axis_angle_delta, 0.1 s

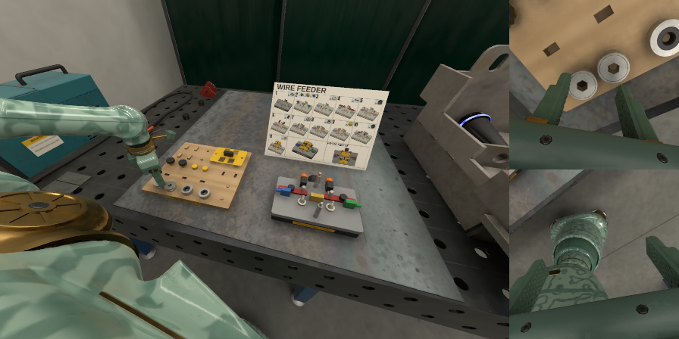R 334 -195 333, 0 0 -100, 0 -100 0, 110. L 287 541 73, 2 3 -100, -40 -91 -4, 51. Base. Head 35 44. Camera 146 47 493, 59 41 -70, 57 -82 0

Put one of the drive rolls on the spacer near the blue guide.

right position: 0.0 0.0 0.0
left position: -0.3 0.5 -0.1; rotation: 0.09 0.06 -0.99 2.5
base: 0.0 0.0 0.0
